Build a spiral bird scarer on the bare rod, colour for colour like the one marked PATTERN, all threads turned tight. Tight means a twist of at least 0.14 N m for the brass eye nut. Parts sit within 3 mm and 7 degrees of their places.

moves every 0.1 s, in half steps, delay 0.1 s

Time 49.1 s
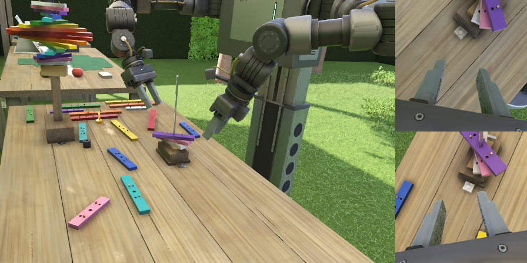C521 R468573500548582469446500416042e424496585 L507577448463589526556500583042e585499407

R463488632510554508500 L364518515502520504500
R461494634510554508500 L364526515502520504500
R463500632510554508500e515486640 L368534515500520504500
R465508622512550506500 L380540513500518504500
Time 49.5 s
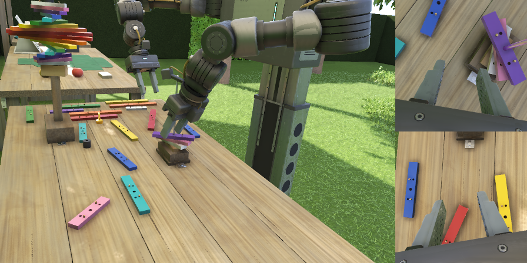C521 R461571527529586459418500442042e425494616 L480581451465588533568499574042e559503417

R471514608510544504500 L398544511502516504500
R476520586510536502500 L422546506502514502500
R482522566508530502500 L440544504500512502500
R488520544506520502500 L460532502
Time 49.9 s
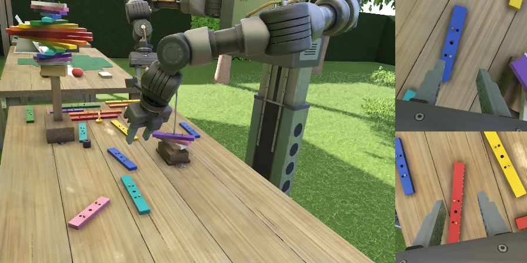C521 R455573547514590458405500468042e430494634 L461589454468587538576499565042e540507430

R492514526504512502500 L478522500500504502500
R498508512 L490510498
hold
hold
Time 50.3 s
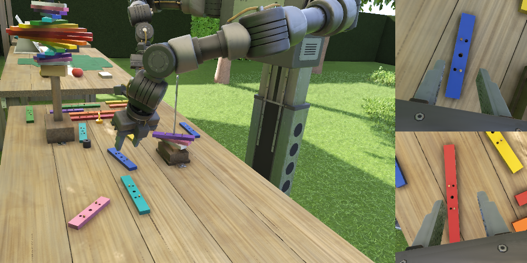C521 R453576552510591459403500476042e431495637 L456593454468586539578500563042e537509434

hold
hold
L502518498
L504538496
L502546498
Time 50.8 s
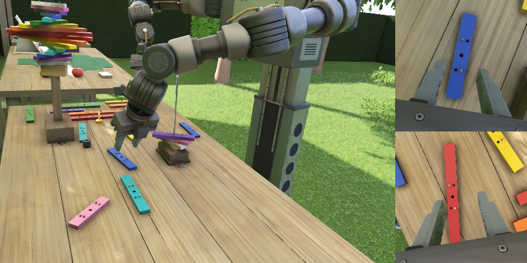C521 R454576552510591459403500476042e431495637 L456595454468587539577500563042e536511435

L500542500
L500532500
L502524498
L500514500
